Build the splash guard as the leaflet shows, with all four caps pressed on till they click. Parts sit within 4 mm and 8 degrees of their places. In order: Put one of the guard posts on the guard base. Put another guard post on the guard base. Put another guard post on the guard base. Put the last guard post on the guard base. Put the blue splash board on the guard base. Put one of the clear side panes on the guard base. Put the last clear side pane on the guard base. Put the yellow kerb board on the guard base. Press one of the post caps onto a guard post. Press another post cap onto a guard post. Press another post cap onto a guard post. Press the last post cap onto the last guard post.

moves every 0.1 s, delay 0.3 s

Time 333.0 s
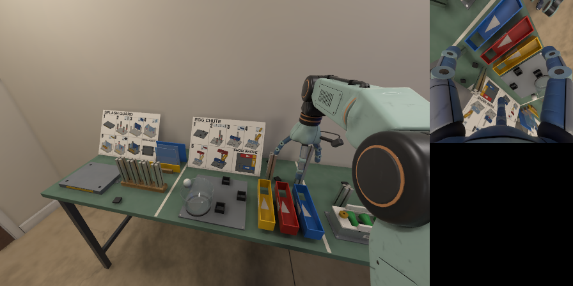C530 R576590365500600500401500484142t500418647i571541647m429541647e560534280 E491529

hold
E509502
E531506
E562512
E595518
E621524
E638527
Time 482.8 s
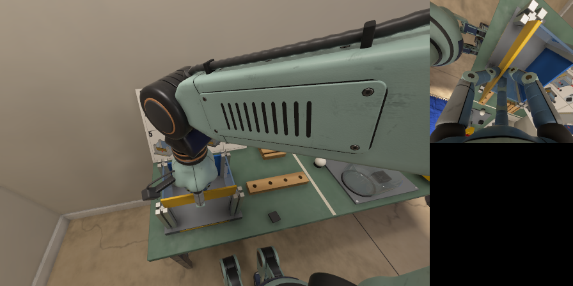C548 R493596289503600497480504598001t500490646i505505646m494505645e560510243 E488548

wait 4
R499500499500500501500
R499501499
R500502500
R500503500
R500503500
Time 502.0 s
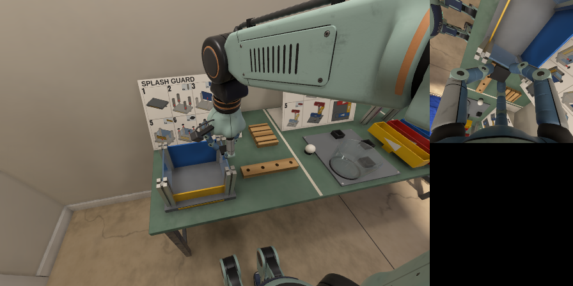C548 R506593322502600502479498598031t500477646i520512646m480512646e551511249 E488548

R467500509500501500500
R467499508500501500500
R468500508501501501500
R468501509501501501500
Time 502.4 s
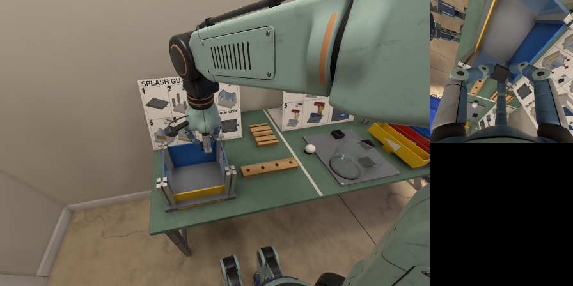C548 R492593326502600503481498598031t500477646i520512646m480512646e544514258 E488548

R468501510501501500500
R467501510501501500500
R467501510501501500500
R467501510501501500500
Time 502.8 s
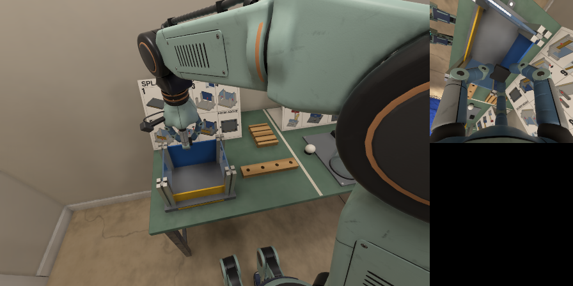C548 R477593330502600504482497598031t500477646i520513646m480512646e535518265 E488548

R471505508
R475509507500501501500
R484510505
R491510503
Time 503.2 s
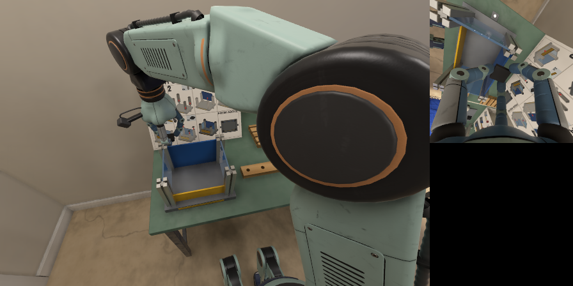C548 R464594334503600505484496599031t500477646i520513646m480512646e525524272 E488548

R496508501501500500500
R498504501
R500502500
hold
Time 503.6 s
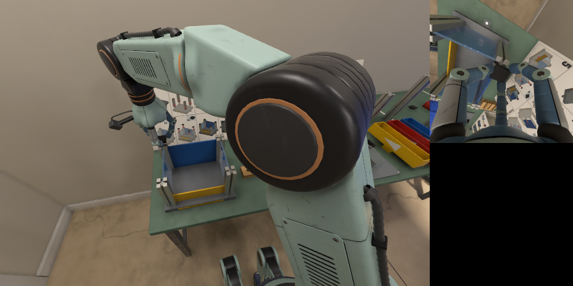C548 R458598336503600505485496599031t500477646i520513646m480512646e521527275 E488548

R500501500
hold
R500500500
hold
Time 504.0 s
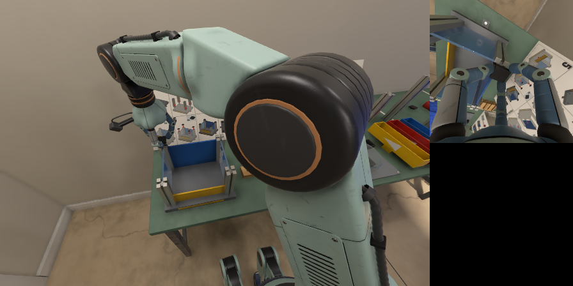C548 R458599336503600505485495599031t500477646i520513646m480512646e521527275 E488548

hold
R500503500498500500500
R500506500497500500500
R499507501497499500500
R499506500498499500500
R500504500498500500500m515496494
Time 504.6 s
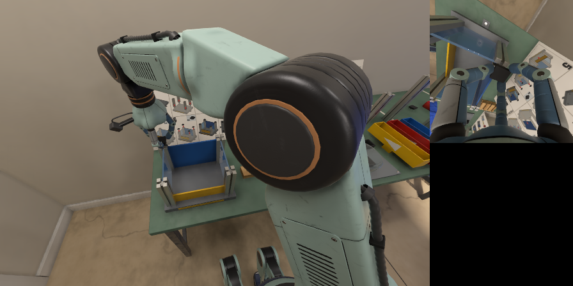C548 R458599336503600503485497599031t500477646i520513646m480512646e520528276 E488548

hold
R500501500
R500501500
hold
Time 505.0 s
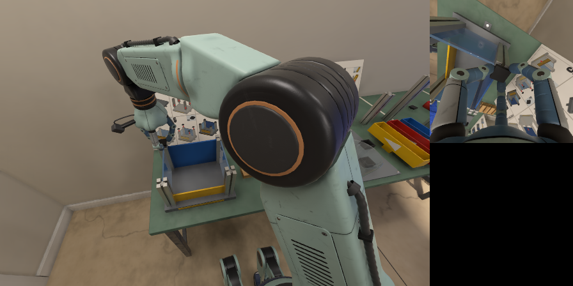C548 R458602336503600500484500599031t500477646i521513646m480512646e520529277 E488548

hold
hold
R500500499501500500500
R500501499502500501500
hold
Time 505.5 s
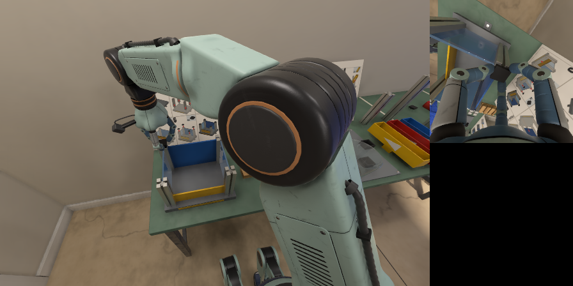C548 R458602336503600500484500599031t500477645i521513646m480513646e520529277 E488548

R500502500
R500503500
R500503499
R500503500
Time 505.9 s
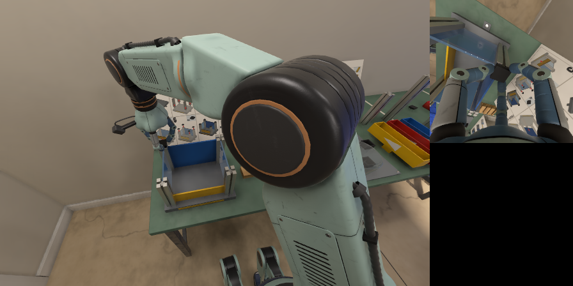C548 R458602336502600502484499599031t500478645i521513646m480513646e520528276 E488548

R500503500
R500503500t500507498m514494494
hold
R501503500
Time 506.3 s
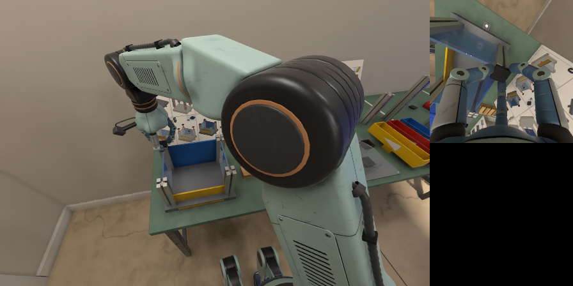C548 R458603335502600502484498599031t500478645i521513646m480513646e520528276 E488548

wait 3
R500503500500501499500t500512495i479491490m520491490
R500504500500502499500t500513494i478490489m521490489
R500505500
R500505500i478490489m522489489
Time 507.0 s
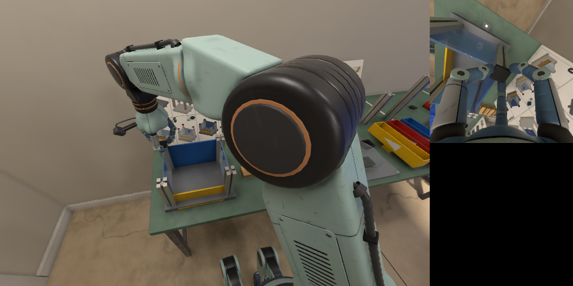C548 R458603335502600502484498599031t500478646i521513646m480512646e520528276 E488548

R500506500
R500507500
R500507501
R500508501
hold
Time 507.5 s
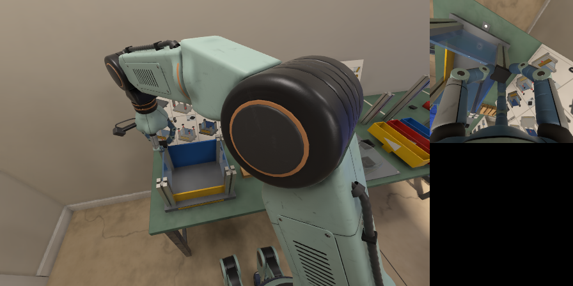C548 R458604336502600502486498599029t500479645i520512645m480512646e520528276 E488548

hold
Ri478492489
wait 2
R500506500t500510496i480493491m519491490
R500504500t500508497i482494493m518492492
R500502500i483494493m517493492
R500501500t500507498i483495494m516493493
R500500500i484495494
R500499500t500506498m515493493
R500498500m515494493
R500497500
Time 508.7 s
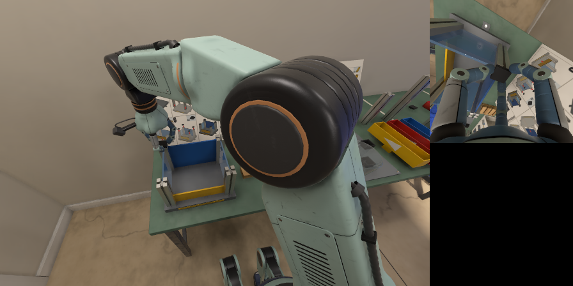C548 R458603335502600502486498599030t500478645i521513645m480512646e520528276 E488548

hold
hold
hold
hold
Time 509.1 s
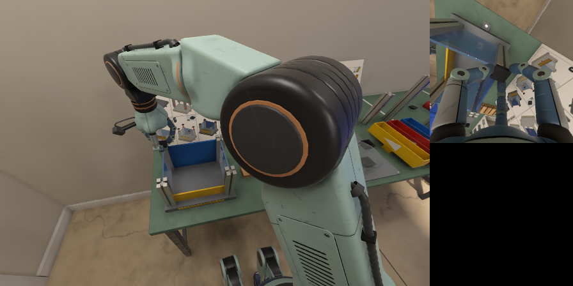C548 R458603335502600502486499599031t500478646i520513646m480512646e520528276 E488548

hold
R501501500
R501503500
R501503500
R500503500
R500503500t500506498i485495495
hold
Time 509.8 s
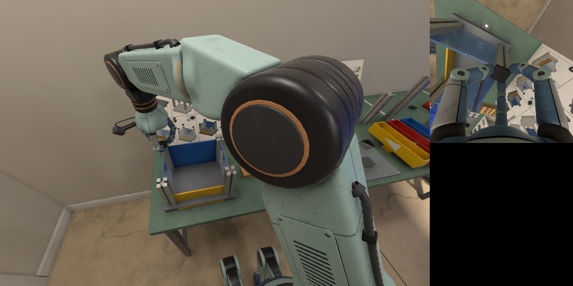C548 R458603335502600502486498599030t500478646i520513645m480512646e520528276 E488548

R501503500500500500500
hold
hold
R500503500t500504499i489496496m511496496
Rt500501500i496499499m504499499
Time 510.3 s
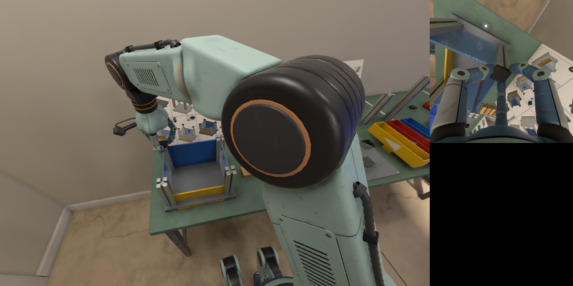C548 R458604335502600502486498599031t500477646i521513646m479512646e520528276 E488548

Rt500499500i501501500m499501500
Rt500497500i503502500m498501500
Rt500496500i504502500m497502500
hold
Rt500497500
R500500500i499500500
Ri499500500
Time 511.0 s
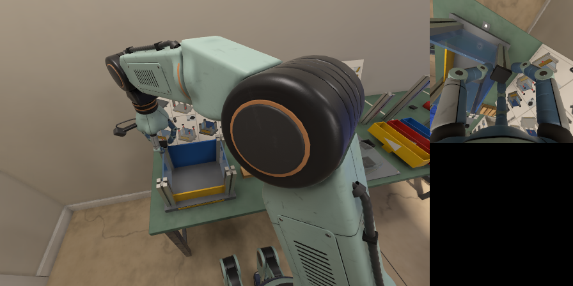C548 R458604335502600502486498599039t500474646i525515646m476514646e520528276 E488548

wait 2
R500498500
R500496500
R500493500t500499500i501500500m499500500
R500491499
R500490499499498501500t500498500i502500500m498500500
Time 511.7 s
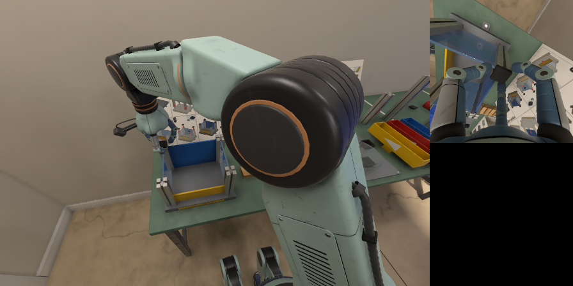C548 R458604335502600502486498599040t500472646i524515646m476515646e520528276 E488548

R500490500499496501500
R500492500499497501500
R500495499499498501500
R500497500
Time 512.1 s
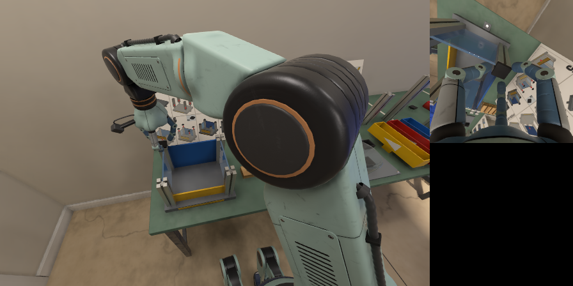C548 R458600335501600501484499599043t500471646i525515646m475515646e521528275 E488548

R500498500500499500500
hold
R500500500
hold
